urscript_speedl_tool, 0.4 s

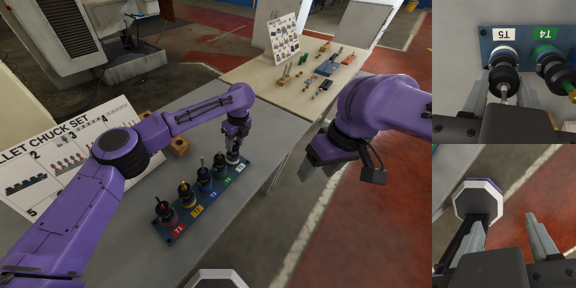R 247 367 228, 0 100 1, 98 0 19, 59. L 69 492 431, 0 100 0, -81 0 -58, 40. Base. Head 0 49. Camera 1470, 0 75 66, 100 0 0

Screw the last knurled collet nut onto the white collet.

speedl(in_tool([0.000, 0.000, 0.000, 0.00, 0.00, 0.00]), a=5) # right
rq_move(94) # right
speedl(in_tool([0.000, -0.001, 0.001, 0.01, 0.00, 1.45]), a=5) # left
rq_move(157) # left
set_base([0.000, 0.000, 0.000])
set_head([0.00, 0.00])
